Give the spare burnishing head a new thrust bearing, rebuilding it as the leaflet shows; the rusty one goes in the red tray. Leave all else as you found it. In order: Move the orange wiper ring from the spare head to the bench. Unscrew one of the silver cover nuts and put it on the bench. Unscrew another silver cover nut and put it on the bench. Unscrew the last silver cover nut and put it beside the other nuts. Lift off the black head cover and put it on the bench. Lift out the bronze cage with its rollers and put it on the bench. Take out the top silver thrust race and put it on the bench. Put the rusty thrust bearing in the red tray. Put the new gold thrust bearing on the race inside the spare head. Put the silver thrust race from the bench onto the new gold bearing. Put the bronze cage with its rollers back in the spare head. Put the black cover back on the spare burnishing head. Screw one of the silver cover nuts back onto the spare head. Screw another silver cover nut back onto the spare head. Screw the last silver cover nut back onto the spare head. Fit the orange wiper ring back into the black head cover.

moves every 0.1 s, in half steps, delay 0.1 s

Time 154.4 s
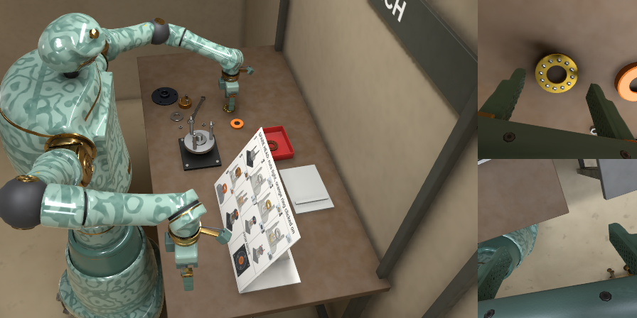C548 R483744387500600500512500401110e415668373 L504817612500600500522500402069e437737616

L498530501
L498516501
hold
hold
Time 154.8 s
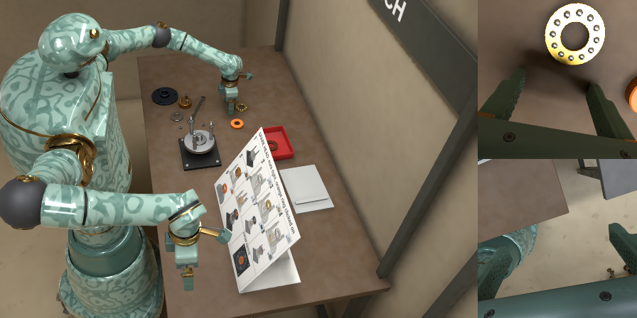C548 R483744387500600500512500401110e415668373 L504821613500600500522500402069e438738615

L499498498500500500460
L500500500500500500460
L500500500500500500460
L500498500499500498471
